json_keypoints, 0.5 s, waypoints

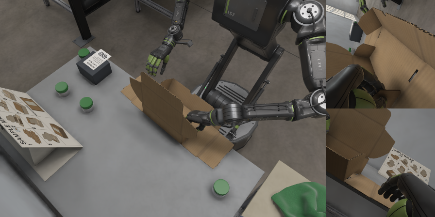R 367 -228 795, 61 20 -76, 77 4 63, 59, tips 14 10 125, 21 84 125, 4 84 125, -13 84 122, -28 87 109. L 530 99 825, 49 -6 -87, 10 100 -1, 0, tips 16 -45 121, 22 -57 125, 3 -56 124, -13 -55 122, -28 -54 109. Base. Camera 959 356 1801, -38 -36 -85, -66 75 -2
{"right": {"points": [293.0, -251.9, 886.6, 335.9, -230.0, 769.8, 397.2, -226.8, 819.8], "thumb": [14.5, 10.0, 124.6], "index": [20.9, 84.0, 125.3], "middle": [4.1, 84.3, 124.9], "ring": [-12.7, 84.4, 122.0], "little": [-27.7, 87.1, 109.1]}, "left": {"points": [470.6, 105.8, 929.6, 530.5, 108.9, 825.1, 528.6, 89.0, 825.4], "thumb": [16.3, -45.1, 120.8], "index": [22.1, -56.8, 124.6], "middle": [3.2, -55.9, 123.6], "ring": [-12.5, -54.7, 121.7], "little": [-27.8, -54.2, 109.1]}, "base": [0.0, 0.0, 0.000]}

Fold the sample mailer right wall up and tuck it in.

{"right": {"points": [279.6, -244.5, 868.9, 323.6, -224.6, 751.9, 385.3, -221.8, 803.2], "thumb": [14.5, 10.3, 124.6], "index": [20.9, 84.7, 125.3], "middle": [4.1, 84.9, 125.0], "ring": [-12.7, 84.9, 122.0], "little": [-27.7, 87.3, 109.1]}, "left": {"points": [471.2, 106.0, 915.5, 528.8, 111.4, 809.9, 527.0, 91.5, 809.8], "thumb": [20.2, -74.6, 102.9], "index": [19.8, -36.4, 115.6], "middle": [4.2, -47.0, 119.7], "ring": [-12.1, -50.0, 120.2], "little": [-27.3, -52.8, 108.6]}}
